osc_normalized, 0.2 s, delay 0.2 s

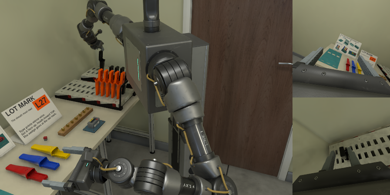R 155 -954 260, -37 -63 -68, -74 64 -18, 39. L 467 337 336, 84 -53 -7, -52 -84 16, 110. Base. Camera 368 964 871, -25 -84 -49, -95 30 -4

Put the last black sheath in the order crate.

[-0.007, -0.018, -0.050, -0.008, -0.010, -0.001, 0.29, 0.000, 0.000, 0.000, 0.000, 0.000, 0.000, -1.00, 0.000, 0.000, 0.000]
